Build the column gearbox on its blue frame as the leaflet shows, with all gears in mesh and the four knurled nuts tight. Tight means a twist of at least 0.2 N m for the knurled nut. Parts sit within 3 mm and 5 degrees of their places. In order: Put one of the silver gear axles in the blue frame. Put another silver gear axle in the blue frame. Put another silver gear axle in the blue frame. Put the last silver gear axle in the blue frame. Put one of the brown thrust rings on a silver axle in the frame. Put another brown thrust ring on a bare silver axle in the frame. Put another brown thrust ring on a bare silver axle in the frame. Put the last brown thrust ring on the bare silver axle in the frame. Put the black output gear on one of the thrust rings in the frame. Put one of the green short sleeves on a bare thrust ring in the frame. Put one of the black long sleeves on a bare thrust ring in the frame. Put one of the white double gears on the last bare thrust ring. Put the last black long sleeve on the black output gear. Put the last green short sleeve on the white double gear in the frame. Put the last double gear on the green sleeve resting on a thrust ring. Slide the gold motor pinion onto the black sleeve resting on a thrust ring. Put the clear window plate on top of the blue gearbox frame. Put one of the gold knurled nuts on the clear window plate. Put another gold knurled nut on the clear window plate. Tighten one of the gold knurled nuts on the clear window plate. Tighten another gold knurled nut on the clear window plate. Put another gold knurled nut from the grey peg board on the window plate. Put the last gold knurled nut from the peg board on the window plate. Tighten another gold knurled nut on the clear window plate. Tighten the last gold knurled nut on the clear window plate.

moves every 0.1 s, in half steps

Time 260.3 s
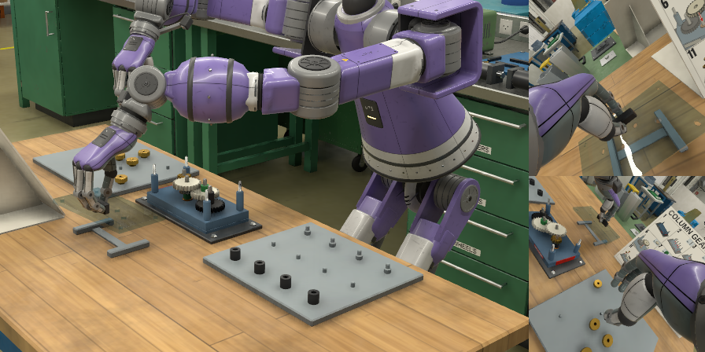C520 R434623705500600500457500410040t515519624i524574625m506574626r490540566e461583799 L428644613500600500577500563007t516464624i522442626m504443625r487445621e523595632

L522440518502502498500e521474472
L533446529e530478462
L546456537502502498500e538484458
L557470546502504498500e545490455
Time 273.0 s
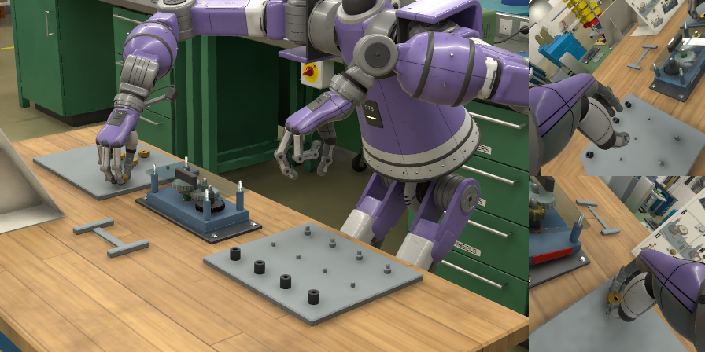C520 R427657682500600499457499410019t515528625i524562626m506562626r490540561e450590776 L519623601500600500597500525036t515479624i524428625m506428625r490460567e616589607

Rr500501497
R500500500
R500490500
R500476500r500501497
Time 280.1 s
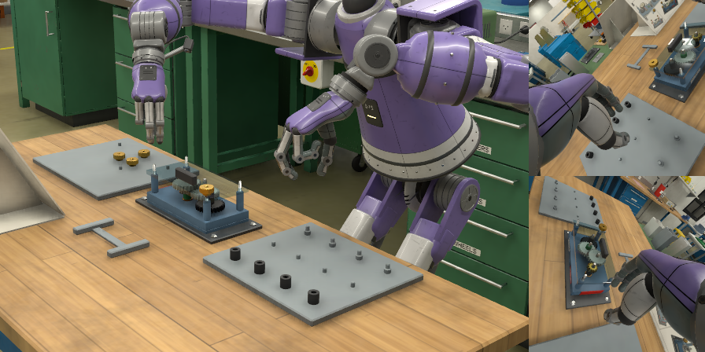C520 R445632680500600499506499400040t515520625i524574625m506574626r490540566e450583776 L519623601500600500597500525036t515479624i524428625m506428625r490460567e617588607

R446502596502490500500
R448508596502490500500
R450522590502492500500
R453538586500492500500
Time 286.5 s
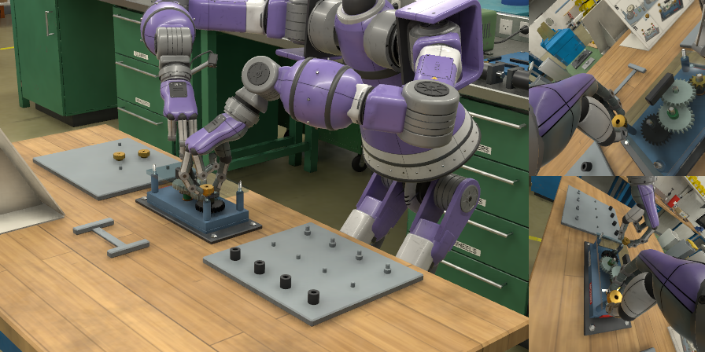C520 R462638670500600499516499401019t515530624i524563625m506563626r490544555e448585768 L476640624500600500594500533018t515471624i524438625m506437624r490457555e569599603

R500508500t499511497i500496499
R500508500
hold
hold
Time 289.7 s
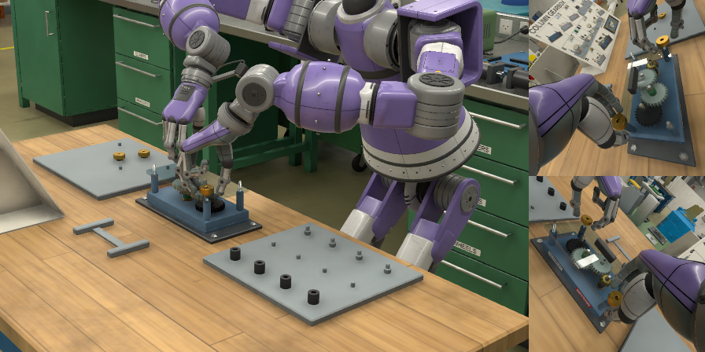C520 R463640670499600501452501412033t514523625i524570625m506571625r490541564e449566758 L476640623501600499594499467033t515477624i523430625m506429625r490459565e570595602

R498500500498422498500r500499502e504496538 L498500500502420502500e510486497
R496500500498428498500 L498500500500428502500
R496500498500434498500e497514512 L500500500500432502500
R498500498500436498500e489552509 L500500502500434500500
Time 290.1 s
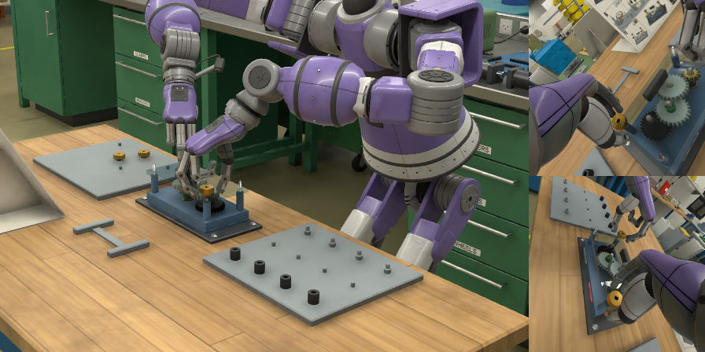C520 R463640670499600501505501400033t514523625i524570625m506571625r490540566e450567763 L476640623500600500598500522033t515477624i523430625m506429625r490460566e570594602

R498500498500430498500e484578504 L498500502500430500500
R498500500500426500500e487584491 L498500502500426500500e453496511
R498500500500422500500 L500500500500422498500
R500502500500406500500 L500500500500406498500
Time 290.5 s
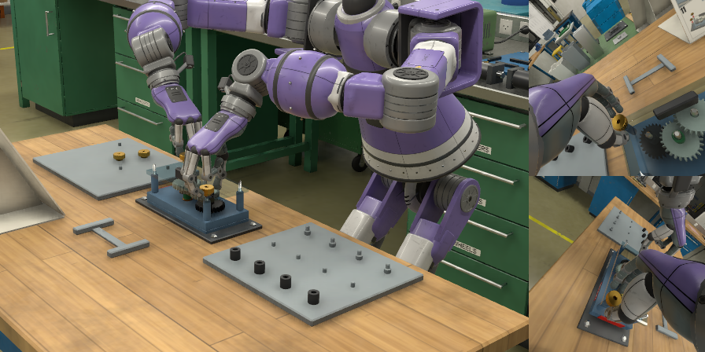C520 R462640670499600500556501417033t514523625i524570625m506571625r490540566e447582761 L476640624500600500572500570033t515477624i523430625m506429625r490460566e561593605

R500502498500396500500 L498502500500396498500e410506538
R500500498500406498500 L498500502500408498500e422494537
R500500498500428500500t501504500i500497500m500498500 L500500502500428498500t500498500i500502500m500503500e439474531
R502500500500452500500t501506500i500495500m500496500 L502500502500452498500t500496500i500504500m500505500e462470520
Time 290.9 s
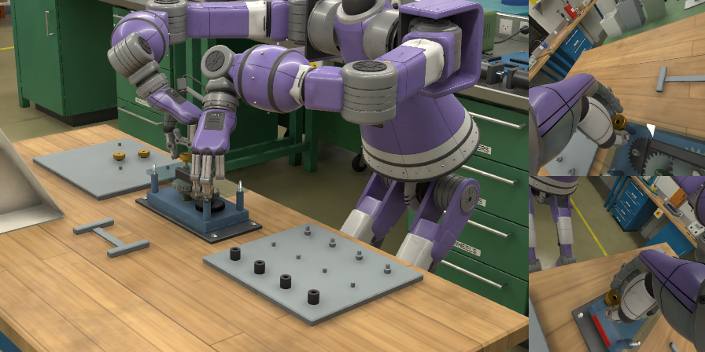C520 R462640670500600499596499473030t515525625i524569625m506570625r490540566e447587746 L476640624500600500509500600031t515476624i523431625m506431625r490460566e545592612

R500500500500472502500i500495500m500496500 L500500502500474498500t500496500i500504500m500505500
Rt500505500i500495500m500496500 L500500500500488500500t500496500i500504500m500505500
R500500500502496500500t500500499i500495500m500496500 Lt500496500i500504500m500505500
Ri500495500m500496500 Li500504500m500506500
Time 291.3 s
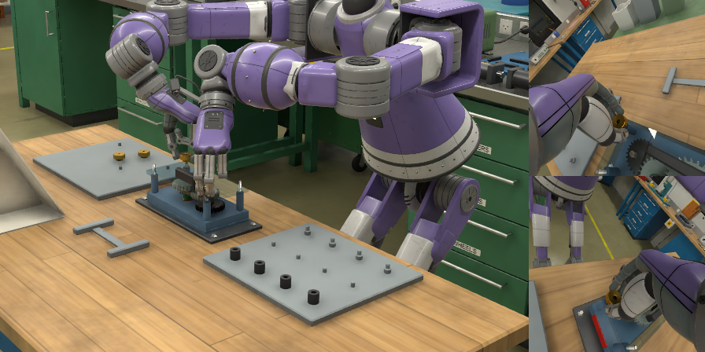C520 R462640670500600500598500482022t515528625i524565626m506566625r490540566e447587742 L476640624500600500501500600023t515473624i524435625m506436626r490460566e542590613

Ri499500499m500496500 Lt500501500i500504500m500501499
R500502500500504502500m500495500 L500500502500504498500t500497499i500501500m500503499e498488500
R500502500500524502500t500500501 L500502502500524498500t500489497i499503498m500505497r500500498e515470490
R500500500500550500500t500502500i500498500m501500500 L500500500500550500500t501482495i499507498m499509497r500500497
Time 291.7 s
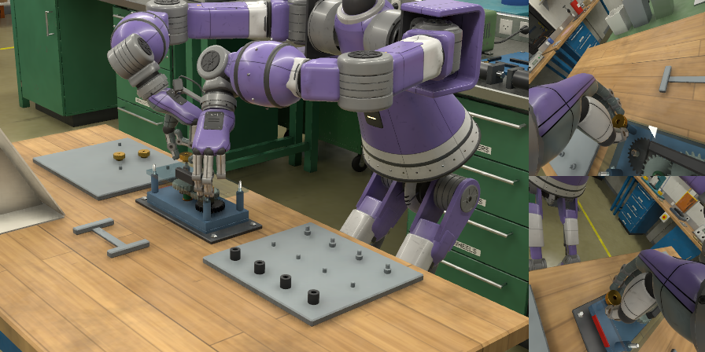C520 R462640670500600500596500470022t515526625i523565625m506561626r490540566e447587744 L476640624501600500513500599020t516471624i523436625m506437625r490460565e543587613

R498500502500582500500t501507499i500496500m500498499r500500498 L500500500500582502500t501481494i499509497m499510496
R498502502500604500500t501513496i499493498m500496497r500500497 L500500500500604500500r500500497
R500500502498604500500t502517495i499491497m499492496e503474578 L502500500500602500500r500500497
R500500500498592500500m500491496r500500497 L500500500500590502500t500483495
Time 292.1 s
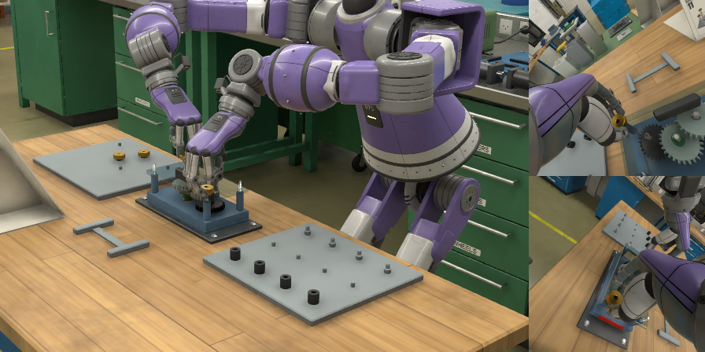C520 R462640670499600501553501416018t514529624i524562625m506561625r490540564e447584760 L476640624501600499574500567018t516470624i524437625m505438625r490460561e558587605

R500498500498586500500t502517496i499491498m500491497r500500497e507458542 L500498500502584502500r500500497e564498481
R502498500498580500500 L500500500502580500500
R502500502498578500500t503517495r500500497e504482514 L502500500500578500500e539488492
R502500502500576500500m499491496 L502500500500576502500r500499497e530476495
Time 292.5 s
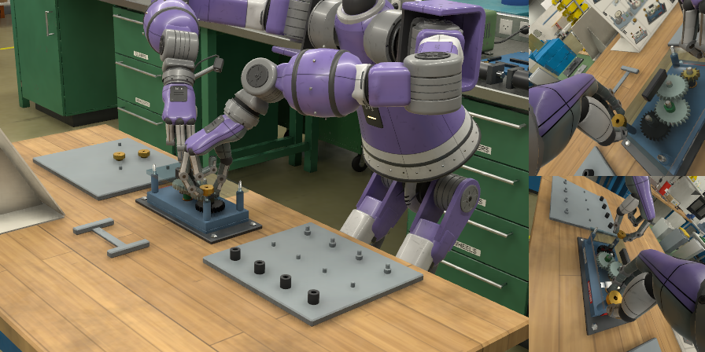C520 R462640670499600500505500400018t514529624i524562625m507561625r490540561e448577766 L476640624501600499598499522018t515470624i524437625m505437625r490460559e569586602

R502500500500580500500r500501497e496508486 L500500498502578502500e514482498
R502500500500580500500 L500498498502580500500
R502500500498582500500 L500500498500580500500r500499499
R504500500500586502500r500501498e497496432 L500500498500586500500
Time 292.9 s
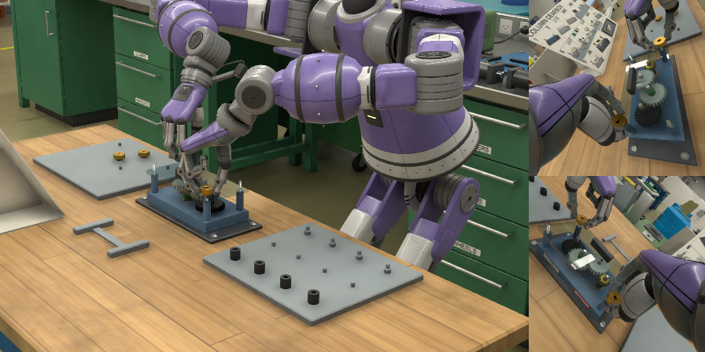C520 R462640670500600500441500419018t514529624i524562625m506561625r490541558e447579761 L476640624500600500590500457018t516470624i524437625m505438625r490458556e570585602

R504500498500588500500 L500500498500588500500
R502500498500598500500 L500500498500598500500
R502500498502608500500t504516495i498491497r500502499e512500388 L500500498500608500500e409516532
R504500498502614500500e523484383 L500500498500616500500
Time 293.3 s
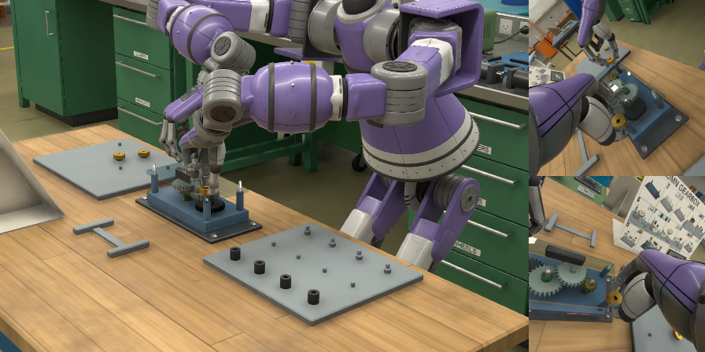C520 R462640670501600500402501480018t514529624i524562625m506561625r490543556e448579742 L476640623499600500537500407018t516470624i524437625m505438625r490458556e556591606

R504500498502616502500e536452385 L500500500498618500500
R504500498504606502500e545434400 L500500500498608498500
R504498496502584502500e544436427 L500500500498584498500t499484495m500508497r500499500
R502498496502556500500t502507498i499496498m500496498e531458456 L500500500498556498500t499493498i499504499m500504499
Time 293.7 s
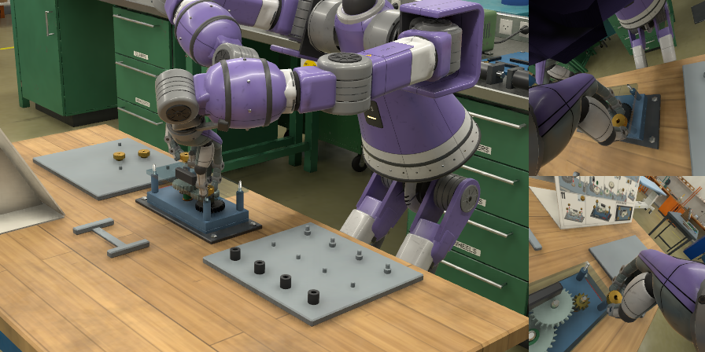C520 R462640670500600500410500544018t514529624i524562625m506562625r490544555e456568722 L476640623499600501473501404018t516470624i524437625m505438625r490458556e535590619

R502498496502536500500t500499500i501500500m500499500e521478472 L500500500498536498500t500501500i500499500m500501500r500501500
R502498496500504500500t500499500i500501500m500501500e517474486 L500500500498504498500m500499500r500501500
R502500498500468498500t501498500i500502500m500501500e507472507 L500500500498468498500t500501500i500498500m500498500
R502500498502432498500t501498500i499502500m500502500 L502500498498434498500t499502500i500498500m500497500
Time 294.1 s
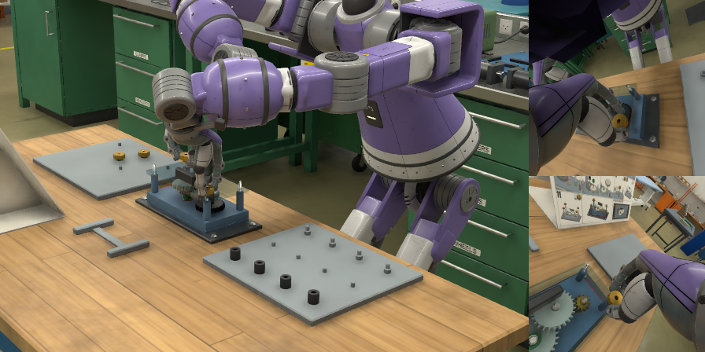C520 R462640670500600500412500547021t514527624i524564625m506564626r490544555e459562720 L475640624499600501470500405022t517472624i524435625m505436626r490458556e534590620

R502500500502404500500t500497500i500503500m500502499 L502500498498406498500t500503500i500497500m500496500
R502500500500388500500t500496500i500506500m500507499r500498504 L502500500500388500500t499505500i500495500m500494500r500501504e617506431
R500498502500382498500r500497506 L502500500502380500500t499503500r500501505
R500498502500388498500t501498500m501504500r500498507 L502498500502386502500t499502500m501497500r500501508e606484456
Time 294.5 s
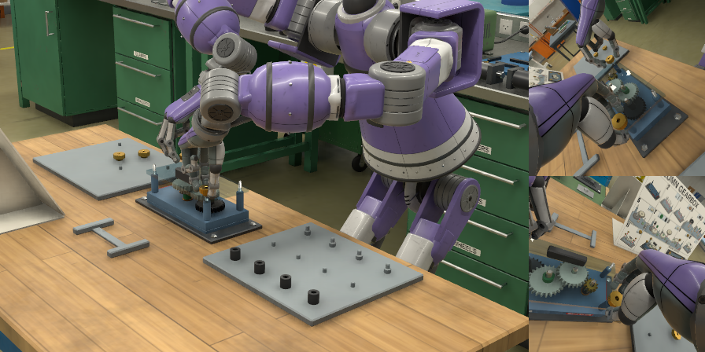C520 R463640670500600501407501462032t514523624i524570625m506571625r490541560e453560736 L476640623501600499553499415032t516476624i524430625m505430626r490459560e555591607

R500500502500396500500r500499506 L502500500502394502500e591468470
R500500502500402500500r500499505 L502498502502402502500i499500500r500501504
R498500502498412500500 L502498502500412502500r500500502e543456491
R496502502500422498500 L500500502500422502500
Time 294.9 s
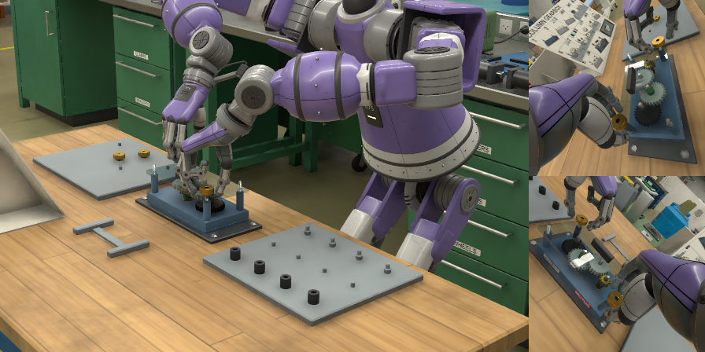C520 R463640670499600501453500412033t515523624i524570625m507571625r490540566e451562755 L476640623500600499595499469032t515477624i523429625m506430626r490460565e569583602

R498502502500426498500 L500500500500426502500r500500501e510458501
R498500500500432498500 L500500500502432500500
R496500498500438498500 L500500500500438500500
R496498496500440500500e493524509 L500500500500438500500
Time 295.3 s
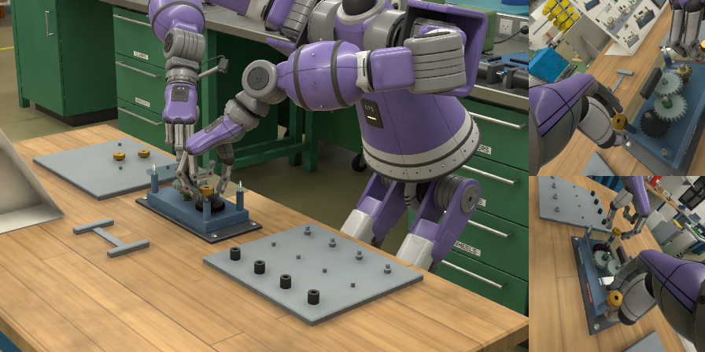C520 R463640670500600501496501400033t515523624i524570625m507571625r490540566e451561761 L476640624500600499599500512032t515477624i523429625m506430626r490460566e570577603

R498500498500442500500e482564518 L500500500500440500500
R500500500500434498500e479586512 L498500500500434500500
R500500500500426498500 L498500502500426500500
R500500500500420500500e486588481 L498500500500420500500e440490519
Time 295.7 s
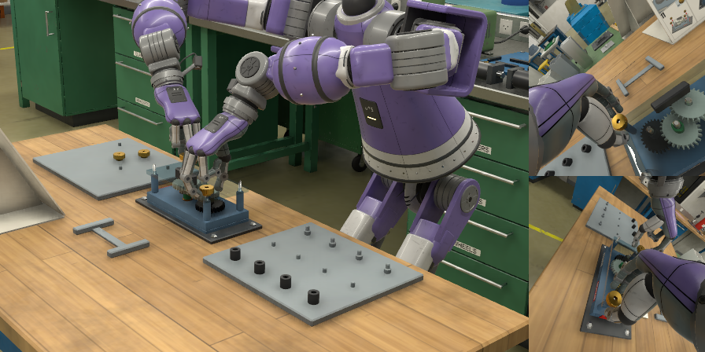C520 R462640670499600500549501413033t515523624i524570625m507571625r490540566e448575762 L476640624500600500577500563032t515477624i523429625m506430626r490460566e563577605

R500500500500406500500 L500500500500406500500
R498504502500394500500 L498502500500396498500
R500500498498404498500e501516419 L498500502500406498500e420502541
R500502498500428500500t500502500i500498500m500498500 L500502502500428498500t500498500i500502500m500504499
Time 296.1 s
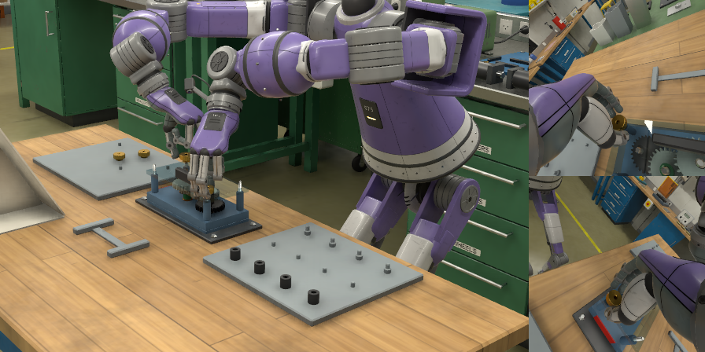C520 R462640670501600499591499458033t515523624i524570625m507571625r490540566e446587749 L475640623500600500526500597032t515477624i523429625m506430626r490460566e547576612

R502500498500452502500t500504500i500496500m500496500 L502500502500452498500t500496500i500504500m500506499
R502500500502472502500i500496500m500496500 L502502502500472498500
R500500500502488500500t500503500i500496500m500496500 L500500502500488500500t500496500i500504500m500504500
Rt500503500i500496500m500496500 L500500500500496500500t500497500i500504500m500504500
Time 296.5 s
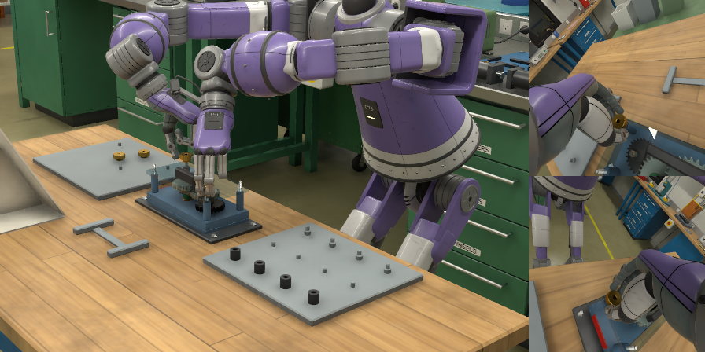C520 R462640670501600500598499482024t515526624i524566625m507566625r490540566e447587742 L476640624500600500501500600023t515472624i523434625m506435625r490460566e541577615

Rt500503500i500496500m500496500 L500500500t500497500i500504500m500504500
R500500500t500498500i500496500m500496500 Lt500501500i500504500m500499500
R500500500500504502500i500501500m500496500 L500500502500504500500t500497499i500501499m500501499
R500500500500524502500t500501500i500499500m499500500 L500500500500524500500t501489497i499504498m500505498r500500498
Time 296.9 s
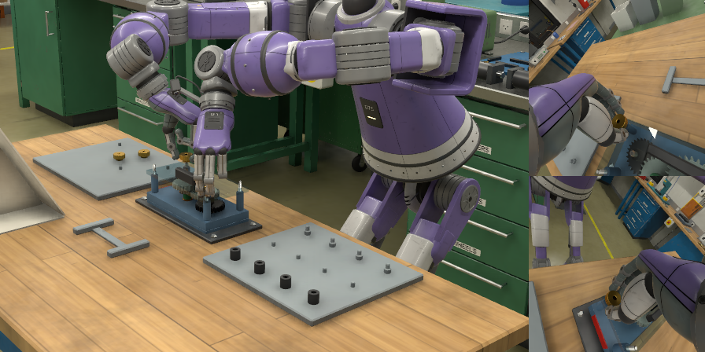C520 R462640670500600500598500481023t515525624i524563626m507562625r490540566e447587742 L476640624500600500502500600022t515473624i524436626m506436625r490460566e541577615

R498500500500550500500t501509499i499496499m500498499r500500499 L500500500500550500500t501486497i499506498m499507498r500500497e534490480
R498500502500582500500t501516497i499492498m499495498r500500497e494488575 L500500500500582500500t501488497
R500502502500602500500t502519495i498490497m500492497 L500500500500602500500r500500497e584492459
R502500500498602500500t503515496i498491497m500493497r500500497 L502500500500602500500t500488497r500500497
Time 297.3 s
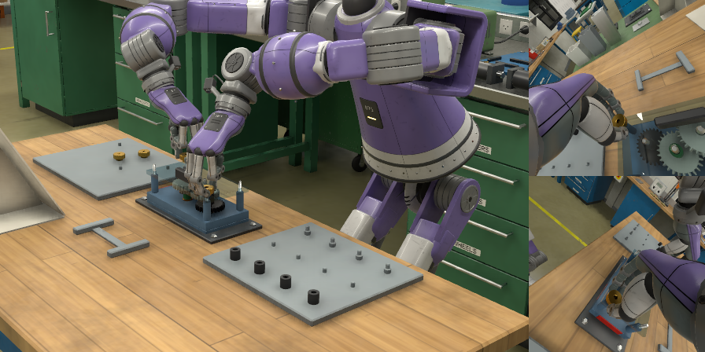C520 R462640670499600501567501426018t513529624i524562625m506562625r490540563e446584756 L476640624501600499562500579019t517470624i523436625m505437625r490460562e553576608

R500500500498590500500t504516495i498491497m500492497r500500497e507462560 L500500500502590502500t499486496i499507498m500506497
R500500500498586500500m500493497 L500500500502584502500t499484495i499508498m500508497r500500497
R502500500498578500500r500500497 L500500500500578502500e549498487
R502500502500574498500r500501497 L500500500500574500500r500499497
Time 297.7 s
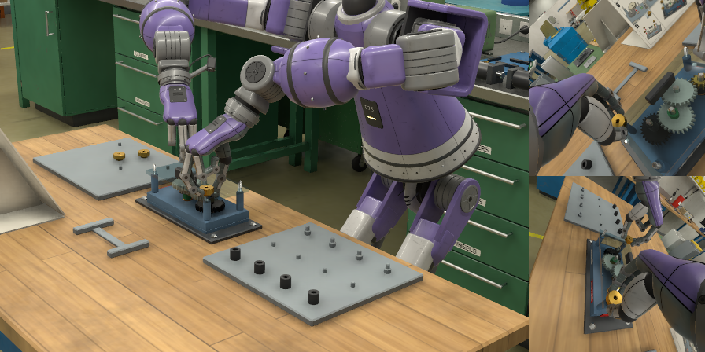C520 R462640670499600500519500402018t514529624i523562625m506561625r490540560e448576765 L476640624500600499594500535018t516470624i524437625m505437625r490460559e567576604

R502500502500574498500e500500502 L500500498502574500500e526494495
R502500500500574500500 L500500498502572500500
R502500500500576502500m499493497r500501498 L500500498500572502500r500499498
R502500500500574502500 L500500498500574502500e492520499
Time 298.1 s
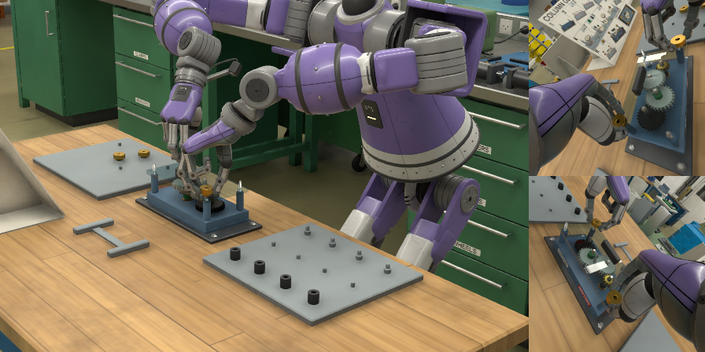C520 R462640670500600500465500406018t513529624i523562625m506562625r490541558e448577763 L476640624500600500598500483018t516470624i524437625m505438625r490459557e570577603

R502500498500578500500 L500500498500580500500
R502500498500584500500t505516495r500501499 L500500500498584500500t499484495i499508497r500499499
R502500498500592500500e504496409 L500500500500590500500
R502500498502602500500 L500502498500602498500
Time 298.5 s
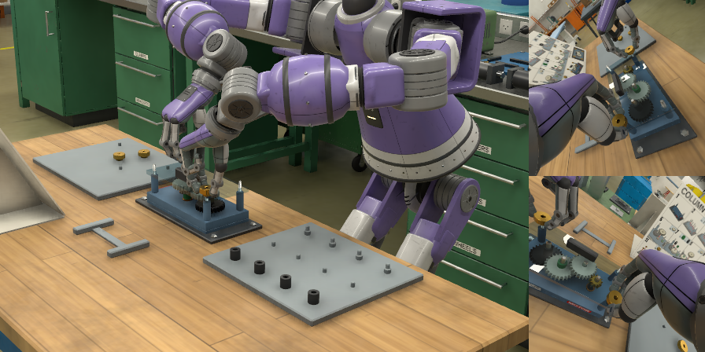C520 R462640670501600499413500451018t514529624i523562625m506561625r490543556e447576750 L476640623500600500564500423018t516470624i524437625m505438625r490457555e564585604

R502500498502614502500e517500383 L500500500500614498500e400522539
R504500496502616502500e529484382 L500500500500618500500
R504500498502612502500e543450393 L500502500498616500500
R502498498502594500500e545438417 L500500500498596498500
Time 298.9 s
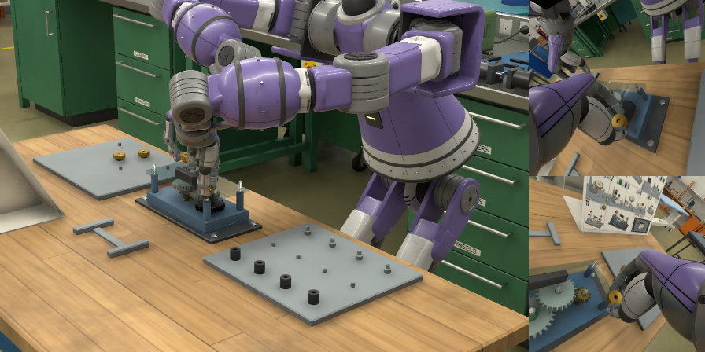C520 R462640670500600500405500531018t514530624i523563625m506562625r490543556e453572728 L475640623498600501486500401018t516470624i524437625m505438625r490457555e542589614

R502498496502572500500t504511497i499494498m500494498e540446441 L500500500498572496500t499489497i499506499m501506498
R502498496502546500500t501503499i500498499m500498499 L500500502498546496500t500497499i500502499m500502499
R502498496502522500500t500499500i500501500m500501500 Lt500501500i500499500m500499500
R502500496500486500500t500499500i500501500m500501500 L502500500498486498500t500501500i500498500
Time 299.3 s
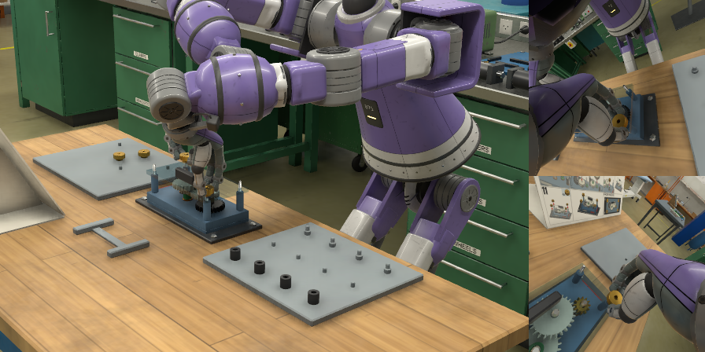C520 R462640670500600500417500556020t513529624i524563625m505563625r490543556e458565720 L475640624499600501460501408020t516471624i524436625m506437625r490457555e531588622

R502500498500450500500t500498500i500502500m500502500 L502500498498452498500t500501500i500498500m500498500
R502500500502416500500t500497500i500502500m500502500e485480548 L502502498498418498500t500502500i500497500m500497500e584500438
R500500500502396500500t500495500i500505500m500505500r500499502 L502500500500396500500t500505500i500495500m500494500r500501502
R500500502502384500500t501496500i500505500m501506499r500499505e474484591 L504500500502382500500t499505500i499495500m500494500r500501505e617490433
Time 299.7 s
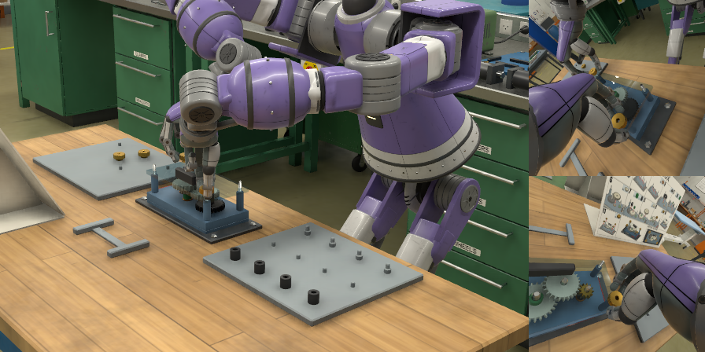C520 R462640669500600501400500492028t513525624i524567625m505567625r490542557e455563729 L476640623500600499524499403028t516475624i524431625m506432625r490458556e546588611

R500498502500386498500m501504500r500499505 L502498500502384502500t499503500i499497500r500501506
R500498502500396498500r500499506e479500605 L502498500502394502500r500500506
R500500502500402500500r500499505 L500500502502402502500m501500500r500501505e572460480
R498500500500410500500t501500501r500499504 L500500502500410502500r500501504
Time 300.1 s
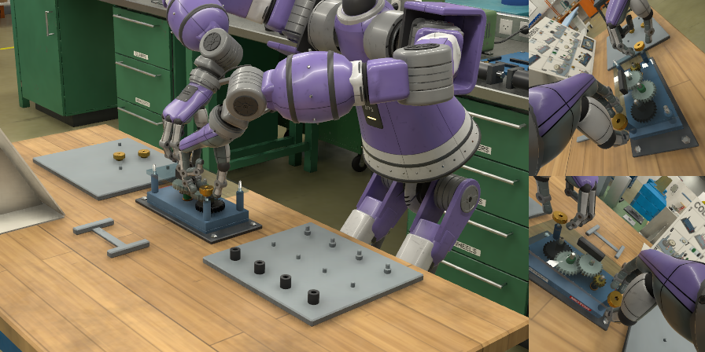C520 R463640670499600501428500431032t514523624i524570625m506570625r490541563e451562750 L476640623500600499580499440033t515477624i523429625m506429625r490459563e566582603

R498500502500424498500e497508565 L502498502500422502500r500501503e530444499
R496500500500430498500r500500501 L500498500500428502500
R498502500500432498500r500500501e507482527 L500500500502432500500e505466506
R498502500500438498500 L502502502502438500500e500502500
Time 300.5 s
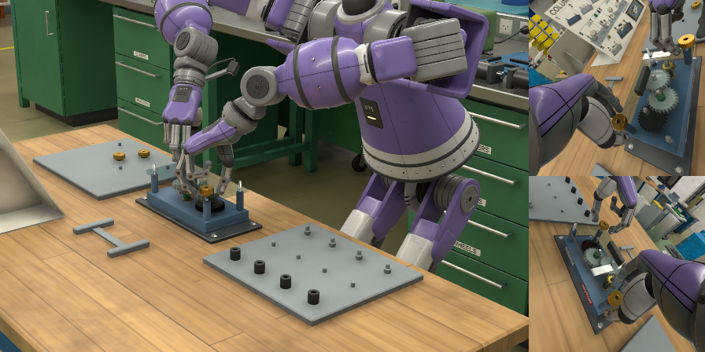C520 R463640670499600501474501403032t515523625i524570625m506570625r490540565e451562760 L476640624500600499600500491033t515477624i523429625m507429625r490460566e570572604

R498498498498442498500e506484503 L500500502500440500500e496516498
R498500498500444500500e491528513 L500500498500442500500
R496498498500442500500e480568520 L498500500500440500500
R498502502500434500500e477592515 L498500500500434500500
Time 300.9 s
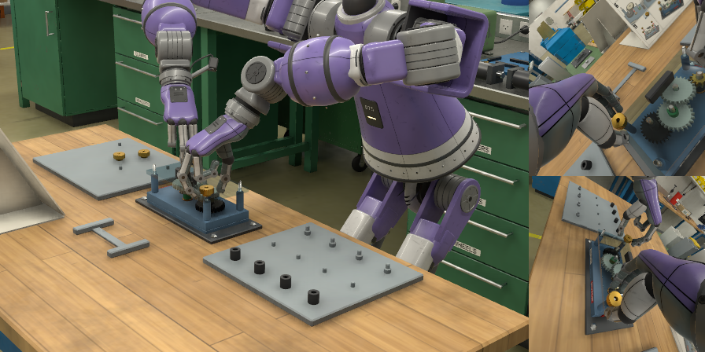C520 R462640670499600501522501402032t515523625i524570625m506570625r490540566e450566762 L476640624500600500592500539033t515477624i523429625m507429625r490460566e567574604

R500500500498428500500 L498500500500428500500
R500502500500422498500 L500502500500424500500
R500500498500408500500e489576455 L498500500500410500500e423492529
R500502500500394500500 L498500500500394498500
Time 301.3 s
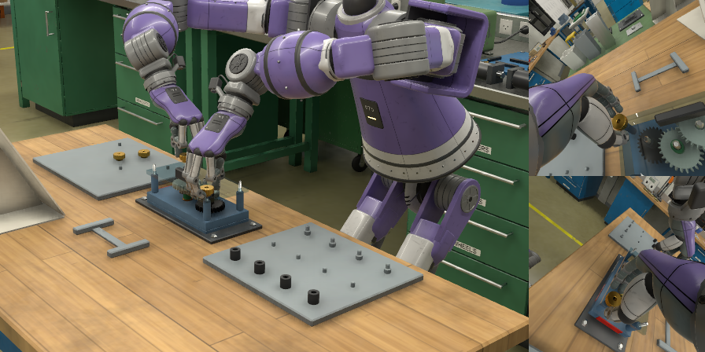C520 R462640670500600500575500434032t515523625i524570625m506570625r490540566e447582758 L476640623500600500552500586033t515477624i523429625m507429625r490460566e555574608

R498502502500406500500 L498500502500404498500
R500498498500424500500t500503500i500498500m500498500e504506429 L500502502500424498500t500498500m500502500e437504535
R502500498502450500500t500506500i500496500m500495500 L502502500500450498500t500496500i500503500m500505500
R502502500502470502500i500496500 L502500502500472498500t500496500m500505500
